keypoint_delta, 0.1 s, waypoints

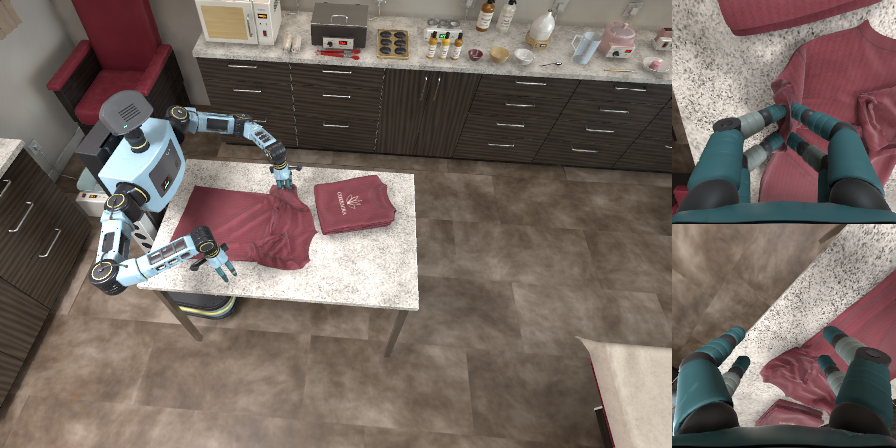R -407 1329 701, 7 100 6, -65 0 76, 81, tips 19 -48 131, 19 49 131, -19 48 132, -19 -48 131. L -209 1389 1149, 10 99 0, -3 0 -100, 0, tips 19 11 129, 19 -6 127, -19 -7 128, -19 9 128. Base. Camera 1540, 1 83 56, 100 -1 0

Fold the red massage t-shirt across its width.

R499500501505499496498500502t500501500i500499500m500500500r500501500 L492496475499499503499500494t499484492i500523486m500525485r500475485 B501500500
